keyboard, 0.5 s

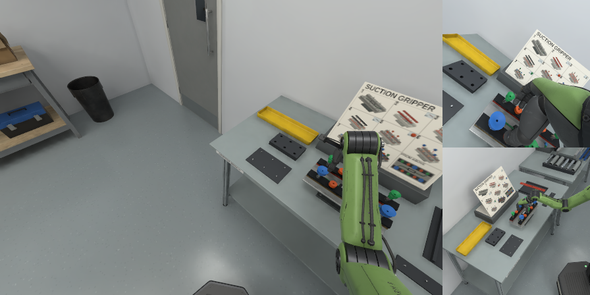R 416 534 404, 0 100 0, 68 0 73, 54, tips 15 12 124, 23 81 125, 6 82 125, -10 40 66. Base. Camera 1597, 0 74 67, 100 0 0

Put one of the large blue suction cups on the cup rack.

> d1 s1 B -10 0 1.2
